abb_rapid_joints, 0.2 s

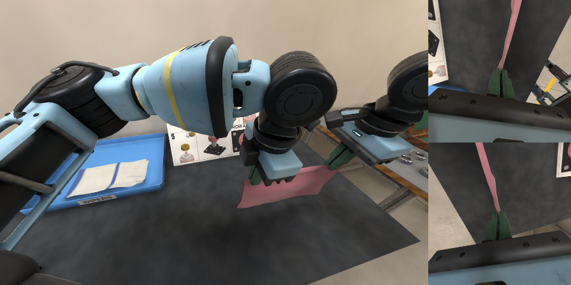R joints 122 49 -73 108 94 -102 -52, 497 -231 1049, 13 6 -99, 92 37 14, 2. L joints 132 6 -83 99 99 -98 26, 417 -38 1048, 11 4 -99, -92 -37 -12, 2. Torso joints 397. Base. Camera 202 16 1313, 77 14 -63, 18 -98 0
T_ROB_R: MoveAbsJ [121.7,48.8,-73.0,108.3,94.4,-101.6,-51.9], vmax, fine, tool0;
T_ROB_R: g_MoveTo 2.1;
T_ROB_L: MoveAbsJ [132.3,6.4,-83.4,99.2,99.4,-98.4,25.8], vmax, fine, tool0;
T_ROB_L: g_MoveTo 2.3;
Set_torso [397.2];
Set_base [0.0,0.0,0.0];

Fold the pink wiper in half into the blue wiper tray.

T_ROB_R: MoveAbsJ [121.7,48.7,-73.0,108.3,94.3,-101.7,-51.8], vmax, fine, tool0;
T_ROB_R: g_MoveTo 0.0;
T_ROB_L: MoveAbsJ [132.3,6.5,-83.4,99.4,99.4,-98.5,25.8], vmax, fine, tool0;
T_ROB_L: g_MoveTo 0.0;
Set_base [0.0,1.2,0.1];
